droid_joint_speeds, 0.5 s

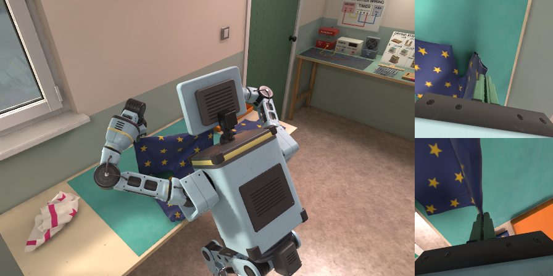R joints 147 37 -82 117 -76 99 -6, 447 -134 197, 20 -1 -98, 98 -4 20, 3. L joints 153 56 -77 107 104 -109 -37, 475 289 293, 30 -1 -95, 95 -3 30, 2. Torso joints 288. Base. Camera -623 685 1091, 65 -48 -58, -61 -79 -2

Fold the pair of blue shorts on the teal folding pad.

[0.01, 0.00, 0.01, 0.04, 0.01, 0.00, 0.04, 1.00, 0.01, 0.04, 0.03, 0.08, 0.01, 0.00, 0.04, 1.00, 0.000, 0.000, 0.000, 0.000]
